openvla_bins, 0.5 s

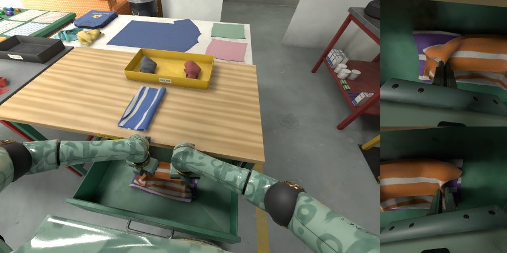R -17 224 678, 0 61 79, 100 1 -1, 8. L -180 199 699, 0 61 79, 94 27 -21, 3. Base. Head 10 52. Camera 1406, 0 -62 -79

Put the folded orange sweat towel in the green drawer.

128 130 132 128 128 128 0 128 131 132 128 128 128 0 128 128 128 128 128
